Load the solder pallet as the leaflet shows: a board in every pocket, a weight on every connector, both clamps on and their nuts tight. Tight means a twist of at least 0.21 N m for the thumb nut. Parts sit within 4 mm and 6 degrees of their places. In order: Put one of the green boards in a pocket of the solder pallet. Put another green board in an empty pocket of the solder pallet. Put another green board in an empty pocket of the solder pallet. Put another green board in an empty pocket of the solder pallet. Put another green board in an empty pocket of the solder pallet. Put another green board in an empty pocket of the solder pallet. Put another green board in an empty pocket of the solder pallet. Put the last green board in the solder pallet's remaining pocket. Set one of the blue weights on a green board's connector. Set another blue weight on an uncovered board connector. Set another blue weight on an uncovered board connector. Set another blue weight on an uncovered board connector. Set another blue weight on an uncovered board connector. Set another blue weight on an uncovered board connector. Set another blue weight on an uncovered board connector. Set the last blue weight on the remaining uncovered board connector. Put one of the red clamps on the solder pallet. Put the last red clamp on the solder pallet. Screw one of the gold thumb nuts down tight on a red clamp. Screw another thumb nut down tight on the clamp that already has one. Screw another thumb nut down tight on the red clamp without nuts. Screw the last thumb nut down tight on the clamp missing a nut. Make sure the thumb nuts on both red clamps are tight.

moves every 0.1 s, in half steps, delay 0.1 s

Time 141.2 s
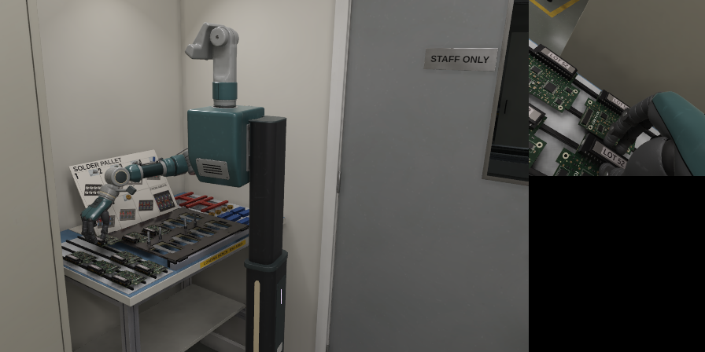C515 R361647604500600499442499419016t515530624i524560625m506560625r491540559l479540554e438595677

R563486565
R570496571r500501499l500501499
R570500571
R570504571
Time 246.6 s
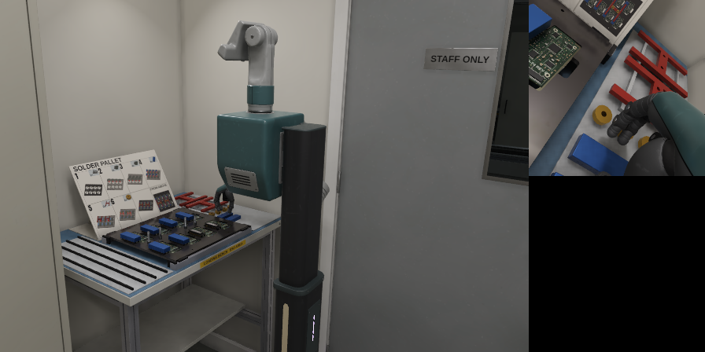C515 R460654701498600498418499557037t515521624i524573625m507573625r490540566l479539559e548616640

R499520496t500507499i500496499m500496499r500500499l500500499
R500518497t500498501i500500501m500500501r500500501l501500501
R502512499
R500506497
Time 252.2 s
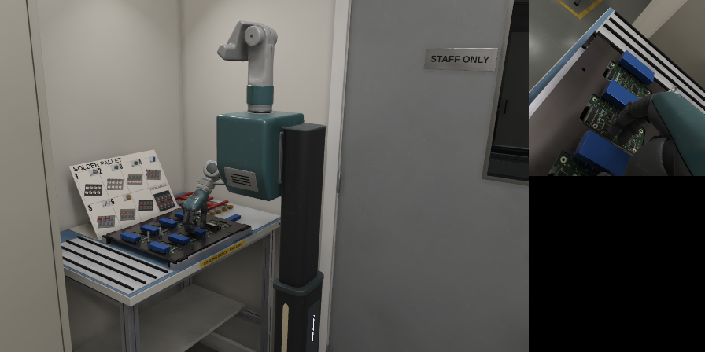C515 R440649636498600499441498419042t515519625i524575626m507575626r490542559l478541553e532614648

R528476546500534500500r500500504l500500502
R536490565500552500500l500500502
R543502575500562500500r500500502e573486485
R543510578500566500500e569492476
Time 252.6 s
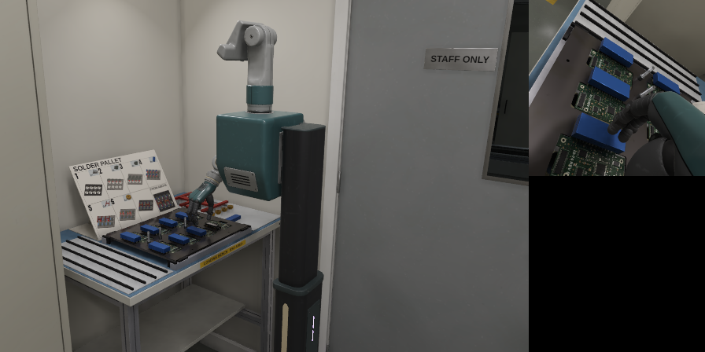C515 R445644646498600499423498436045t515517625i524577626m507577626r490541564l478540557e541611650

R540512577500568500500r500499501l500500502
R540512577502568499500r500499501
R541512579502568499500
R541512579500568500500
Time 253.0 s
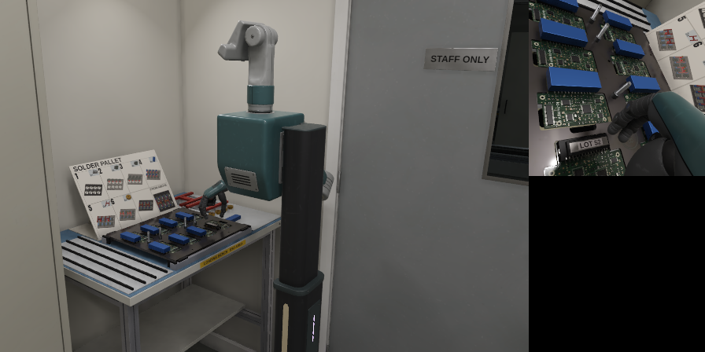C515 R454646664498600498402498481046t515517625i524577626m507577626r490540565l478540559e555609644

R543514578500568500500e521516463
R543516578502566499500e509522464
R540516574502560499500
R536518568502552499500
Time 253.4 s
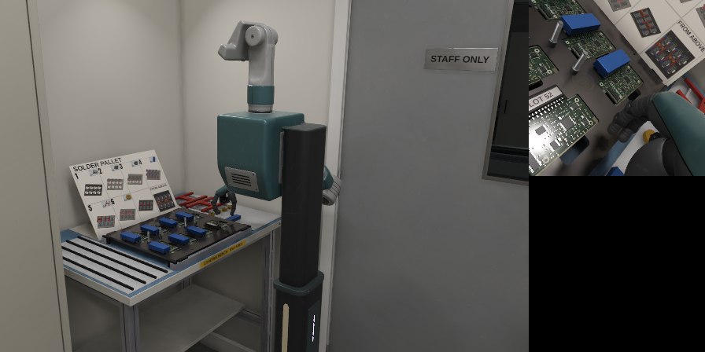C515 R463649681497600498405498531046t515517625i524577626m507577626r490540566l478540559e560612637

R526520548502532499500
R514518527502514499500
R505510511
hold
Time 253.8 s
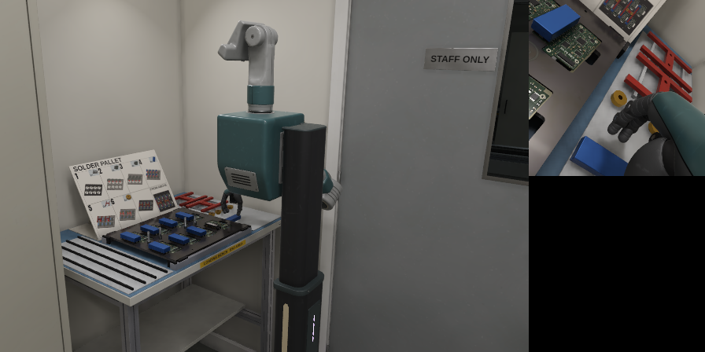C515 R469653693497600498416499554046t515517625i524577626m507577626r490540566l478540559e559614634

hold
hold
R502514496t500505500i499493500m500494500
R501530494
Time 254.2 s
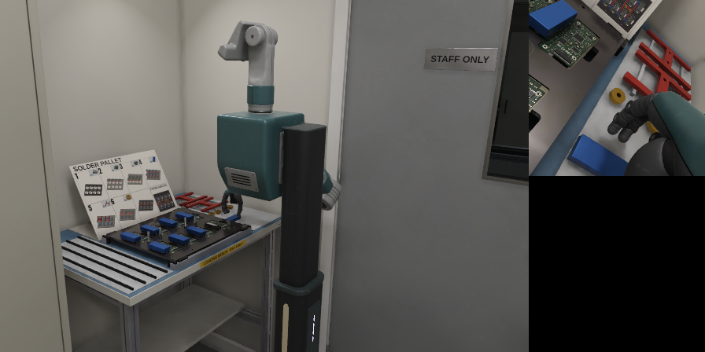C515 R469654693498600499416499554045t515517625i524577626m507577626r490540566l478540559e559614634

R501528494t500505499i500493499m500493499
R500516497t500505499i500493499m500493499
R500506497t500504500i500494500m500494500
Rm500495500
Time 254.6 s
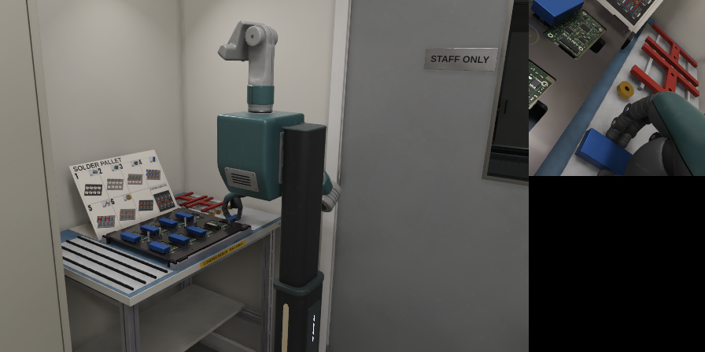C515 R469659693498600499416499554029t515523624i524567625m507567625r490540566l478540559e558616633

Rt500498500i500499500m500499500
Rt500505499i500498499m499497499l501500499
Rt501513497i499495498m499495497r500500497l501500498
Rt502517496i499493498m499493497l501500497
Rr500500497
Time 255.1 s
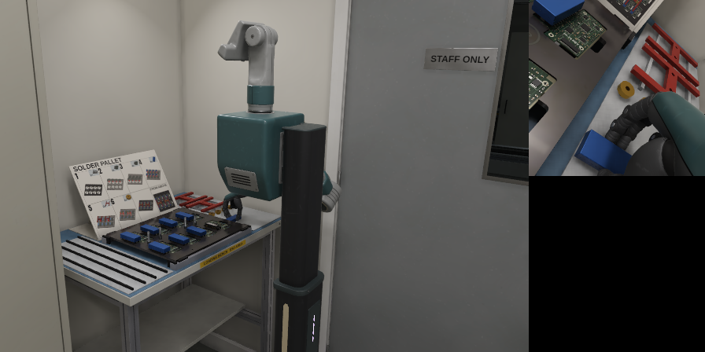C515 R469659693498600499416499554026t515524624i524565625m506565625r490540565l479540559e558616633

R500496497t501516496i499492498m500492497r500500497l500500498
R500490497l500500498
R500480497500498500500r500500497l500500498
R498466494500492500500r500500497l500501498
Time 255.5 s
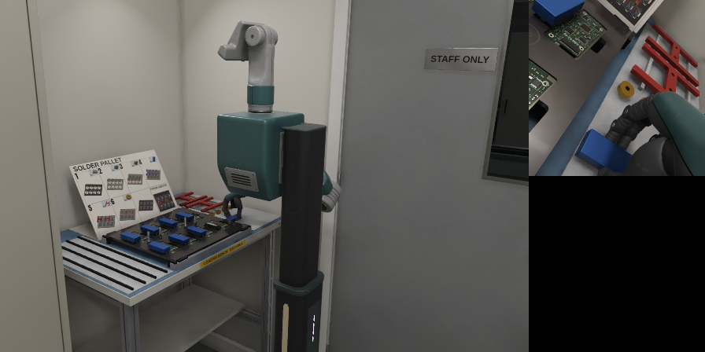C515 R469659693498600499416499554025t515525624i523565625m506565625r491540561l479540555e558616633

R495456486500484500500
R490458475500468500500r500501498l500501498
R483466463500452500500
R479476453500440500500e504470534
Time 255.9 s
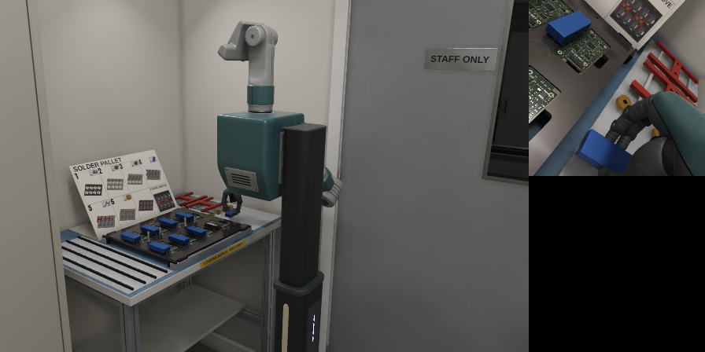C515 R468651690498600499409499542025t515525624i523565625m506565625r491540558l479541553e561611637

R476482446500434500500r499501499l500501498e494476533
R476486441500432500500e486480532
R476490441500432500500e479484532
R476494441498434501500r500501499e470490531
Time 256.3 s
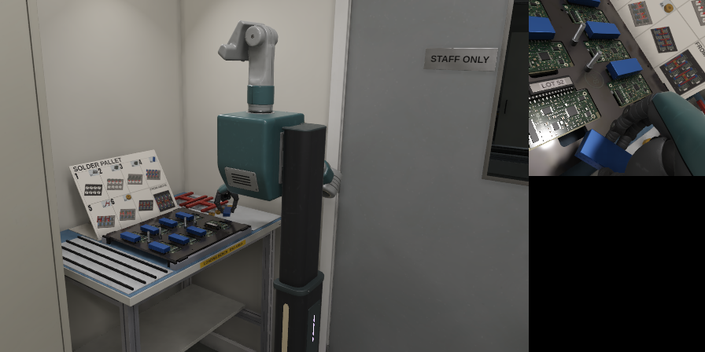C515 R463647680499600499400499497025t515525624i523565625m506565625r490541557l478542551e560606644

R474494442498434501500e462496529
R474494442498432501500e455502527
R476496441500432500500
R477500443500438500500
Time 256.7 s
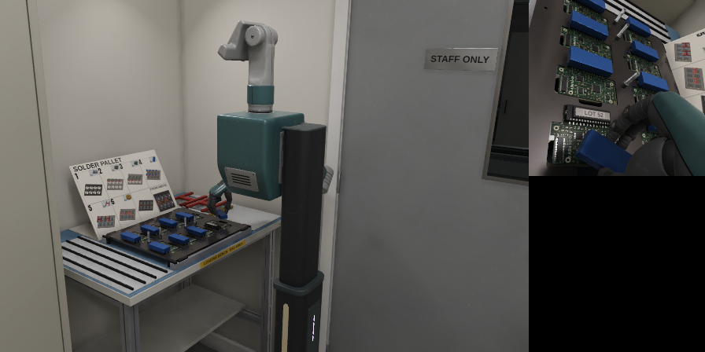C515 R458646668499600499414498449024t515525624i523565625m506565625r490542556l478542551e552605651

R477502447500446500500
R482506457500464500500
R488508469499482498500
R496504483
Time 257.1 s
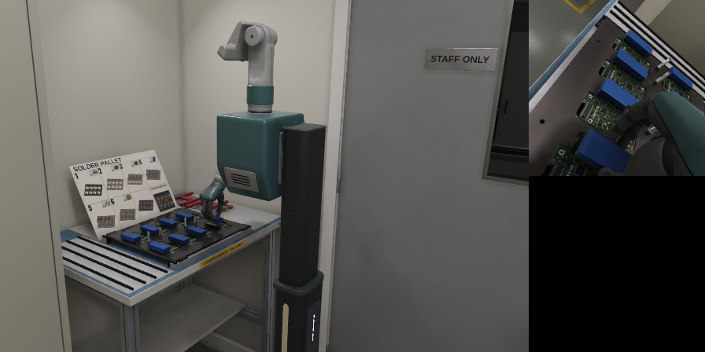C515 R453646657499600500441499420024t515525624i523565625m506565625r490542556l478542551e542606654

R498500494
hold
hold
R500506497501500502500
R501514494
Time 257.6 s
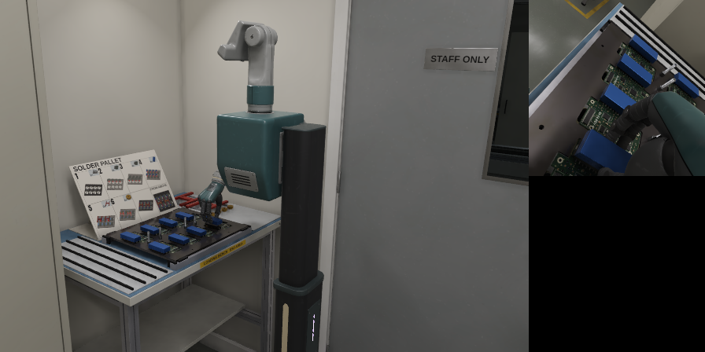C515 R452647655499600499443499418024t515525624i523565625m506565625r490542556l478542551e541607653

R501514494
R499510496
R500508497
hold
